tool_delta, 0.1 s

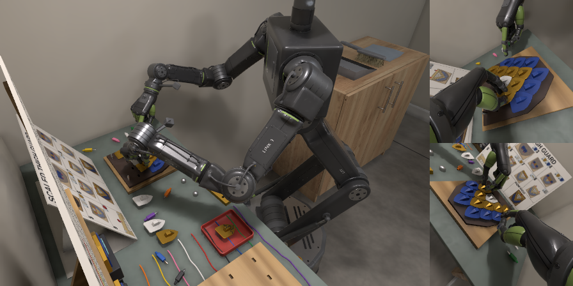R -276 701 973, -5 99 -9, -49 -10 -86, 0, tips 33 78 94, 29 110 121, 5 40 64, -10 37 59, -22 38 55. L -254 701 780, 8 99 11, 69 3 -72, 6, tips 15 -37 124, 24 -56 126, 6 -58 125, -10 -43 56, -22 -42 51. Base. Camera 753, -1 63 78, 100 2 0

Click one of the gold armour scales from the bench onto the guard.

R500500500t500500500i500499500m500500500r500500500l500500500 L499500505500500500494t502489496i498506497m500504498r500501500l501501501 B500500500
